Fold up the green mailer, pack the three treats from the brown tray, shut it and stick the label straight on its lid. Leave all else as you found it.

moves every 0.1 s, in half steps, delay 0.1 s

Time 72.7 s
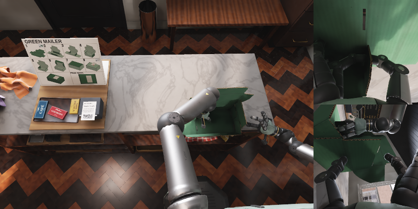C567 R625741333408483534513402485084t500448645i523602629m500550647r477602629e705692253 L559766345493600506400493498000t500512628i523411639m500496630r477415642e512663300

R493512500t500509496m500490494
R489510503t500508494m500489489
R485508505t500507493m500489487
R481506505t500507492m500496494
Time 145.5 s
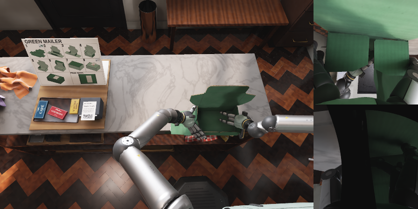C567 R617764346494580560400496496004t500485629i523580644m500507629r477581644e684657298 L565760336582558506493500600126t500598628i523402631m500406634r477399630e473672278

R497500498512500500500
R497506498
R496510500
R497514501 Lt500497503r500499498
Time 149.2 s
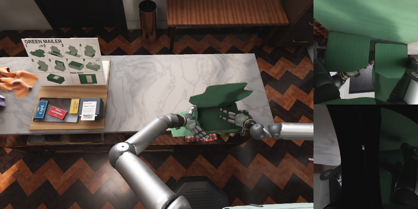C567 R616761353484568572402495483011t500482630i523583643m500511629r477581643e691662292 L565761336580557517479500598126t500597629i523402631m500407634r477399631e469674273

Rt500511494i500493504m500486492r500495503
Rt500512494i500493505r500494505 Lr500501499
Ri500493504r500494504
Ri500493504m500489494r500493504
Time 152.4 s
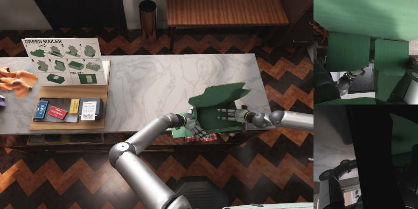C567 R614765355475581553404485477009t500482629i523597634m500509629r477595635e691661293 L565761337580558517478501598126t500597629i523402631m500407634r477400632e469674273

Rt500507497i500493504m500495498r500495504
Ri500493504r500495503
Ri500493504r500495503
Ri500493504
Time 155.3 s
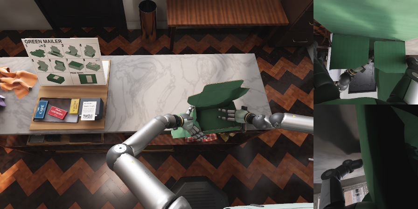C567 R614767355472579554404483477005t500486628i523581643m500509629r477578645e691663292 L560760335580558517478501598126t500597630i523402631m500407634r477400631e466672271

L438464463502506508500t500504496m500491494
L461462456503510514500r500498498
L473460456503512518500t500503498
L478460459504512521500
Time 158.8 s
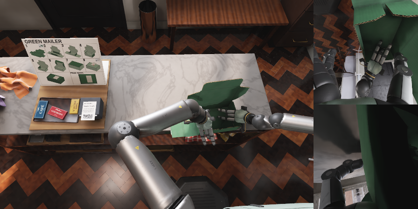C567 R614767355473579555404483478005t500487628i523581643m500509629r477578645e691663292 L572737326546588508504490599126t500576645i523398629m500426647r477398629e476649288

L584510520499506513500
L581514521497506512500
L580514522497504512500e611496536
L580512522497504512500e620494530
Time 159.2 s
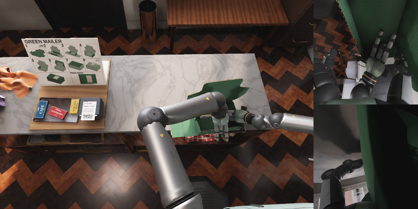C567 R614767355473579555404483478005t500487628i523581643m500509629r477578645e691663292 L591739330537593505510491599126t500576645i523398629m500426647r477398629e499649299

L580508522497504512500e617496519
Re490506505 L568514520498502508500e602504510
L548528517
L523532512
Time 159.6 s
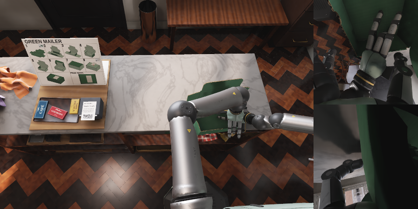C567 R614767355473579555404483478005t500487628i523581643m500509629r477578645e691663292 L608743335529596501513495599126t500576645i523398629m500426647r477398629e523649304

L507530504
Ri500496502m500476482 L500522500
L498516499
L498518496
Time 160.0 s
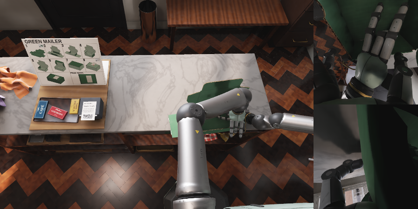C567 R614767355473579555404483478005t500487628i523581643m500509629r477578645e690663292 L611749337530596501513495599126t500576645i523398629m500426647r477398629e529652304

L497522498
L495522497t500498501
Lt500496502
hold
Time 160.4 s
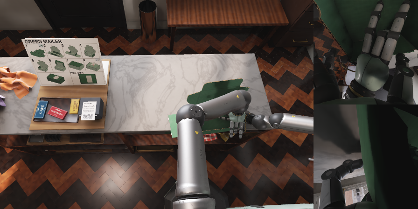C567 R614767355473579555404483478005t500487628i523581643m500509629r477578645e690663293 L612750337530595504513491599126t500580643i523398629m500426647r477398629e529653303

Lt500493503
L492514498492500502500t500492503
hold
Lt500491504
Rt500512493m500480486r500499500 L490514497
Rt500510495m500483490 L488514497t500490505
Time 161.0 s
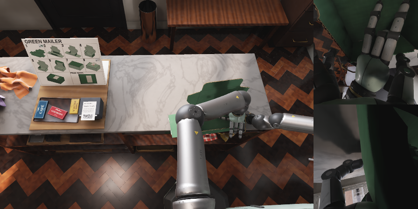C567 R614767355473579555404483478005t500487628i523581643m500509629r477578645e690663293 L612751337530595505513490599126t500579643i523398629m500426647r477398629e528653303

Rt500508496m500486491 L486514496t500489505
Rt500507497m500488493 L484516495
Rt500506497m500489493 L481518496t500489505
Rt500505497m500490494 L481520496t500488505
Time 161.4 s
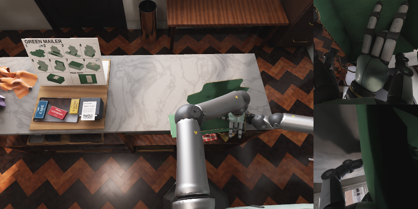C567 R614767355473579555404483478005t500486628i523581643m500509629r477577645e690663293 L612750337531595505514490598126t500578644i523398629m500426647r477398629e527653303

Rt500505498 L481522496
Rt500504498m500491495 L480524495t500487505
hold
Lt500486505
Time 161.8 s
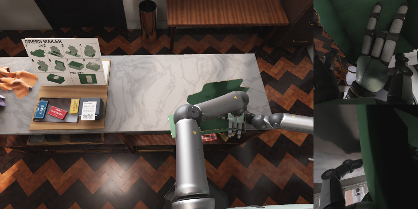C567 R614767355473579555404483478005t500486628i523581643m500509630r477577645e690663293 L611751337532595506515489598126t500579644i523398629m500426647r477398629e526654303

Lt500485505
Rt500504499
Lt500484505
Lt500483506
Rm500492495
Lt500482506
hold
R501504498501504498500t500502499i500498501m500495498 Lt500481507
R504494498498510499500t500499500i500499500m500499500 Lt500481507
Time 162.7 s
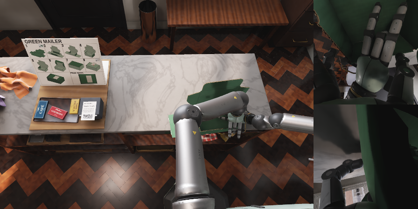C567 R614767355473579555404483478006t500486628i523581643m500510630r477577645e690663293 L611751337532595506515488598126t500578643i523398629m500426647r477398629e526654303

R505488487496510502500i500499500m500501500 Lt500481507
R509484470494506506500t500498500i500501500 Lt500480507
R508482460488500509500t500499500i500501500m500498498
R505480464480494509500t500499500i500502499m500498498r500502499
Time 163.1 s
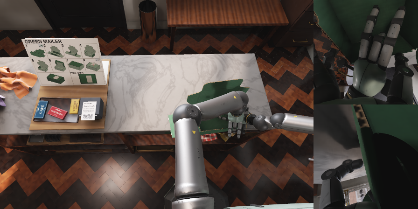C567 R615766352474580553404479483010t500486628i523580643m500513631r477577645e693662291 L611751338532595506515488598126t500577644i523398629m500426647r477398629e526653303

R503480467476490509500t500496500m500501498
R502480469475490511500t500493500i500509495m500506498r500510495 Lt500480506
R505476473480492509500t500489501i500512493m500511498r500516491e519474492
R510464483493498503500t500488502i500512493m500515499e519470492
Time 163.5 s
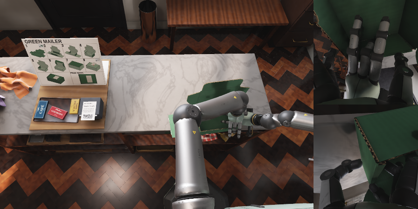C567 R616762344464585538407469482015t500483628i523583642m500515630r477580644e698658288 L611751338532595506515488598126t500577644i523398629m500426647r477398629e526653303

R513460489502502501500t500491502i500511493m500511500r500515490e522474487
R517458491504504500500t500495501i500509493m500505501r500511492e526480480 Lt500480506
R538472495498494499500i500507494m500500501r500508494
R569492502488478497500t500499499i500505496r500505496
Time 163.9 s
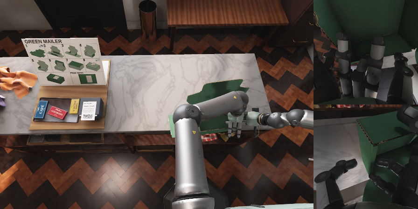C567 R619754341463585537407467483038t500473630i523598633m500528630r477598633e704652285 L611751338532595507515488598126t500576645i523398629m500426647r477398629e526653303

R584504508481478505500t500498499m500500501
R573504514477492519500t500494500m500504500
R564504517474502528500t500491505m500508505
R560504517473504530500t500490508m500510508
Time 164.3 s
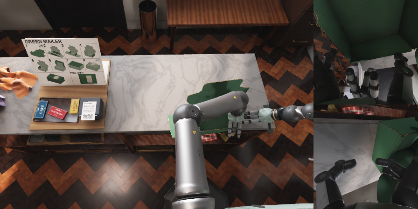C567 R635753342454586522412459477040t500471629i523603629m500528631r477602629e710649279 L611751338532595507515488598126t500576645i523398629m500426647r477398629e526653303

R548502517487490525500t500499501m500501499
R530498520515462521500t500499500m500500499
R516496524535444516500t500497503m500502502
R512496526540440515500t500492509m500508510
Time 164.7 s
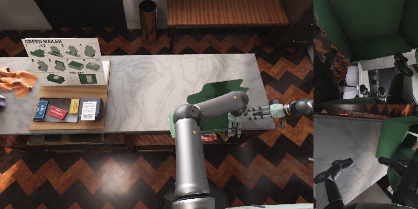C567 R646753346437577510425441470051t500465633i523603629m500533633r477602629e709651279 L611751338532595507515488598126t500576645i523398629m500426647r477398629e526653303

R512496526542438516500t500491511m500509512
R515496525542436516500t500490508m500511509 Lt500480507
R498500522542438516500t500490505m500511505
R469506516542438516500t500489502m500511502
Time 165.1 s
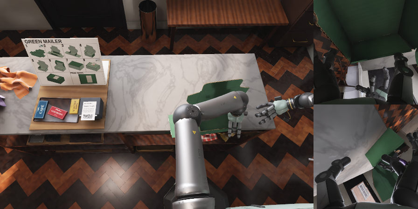C567 R649753351426567499457451424071t500455643i523603629m500544645r477602629e701654286 L611751338532595507515488598126t500576645i523398629m500426647r477398629e526653303

R452512511542438516500t500487500m500511500
R444512511542438516500t500487500m500512500
R447514510538442514500t500488500m500512500 Lt500481506
R451512512534448513500t500487500m500512500
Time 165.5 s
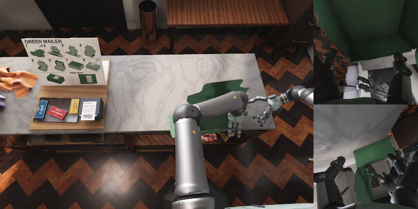C567 R640755355422560480510481402102t500440645i523603629m500560647r477602629e680663298 L611750338532595507515488598126t500576645i523398629m500426647r477398629e526653303

R452510511530456513500t500488500m500512500
R446508500519474507500t500490500 Lt500482506
R441506490
R444500488500500500500m500501500 Lt500482505
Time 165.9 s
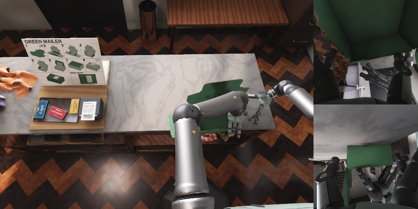C567 R630758356425559470537500407126t500427645i523603629m500573647r477602629e668671300 L611750338532595507515488598126t500576645i523398629m500426647r477398629e526653303

R448500485
R467498485 Lt500483505
R488500481
R499500483
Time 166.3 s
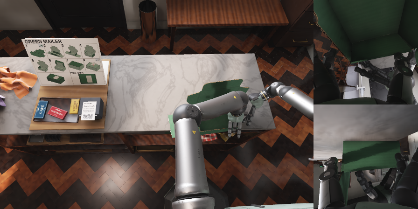C567 R620758354425559470537500407126t500424645i523603629m500574647r477602629e670666301 L611751338532595507515488598126t500576645i523398629m500426647r477398629e526653303

R502500485
R499500486
R498500485t500501500
R498500487t500503501
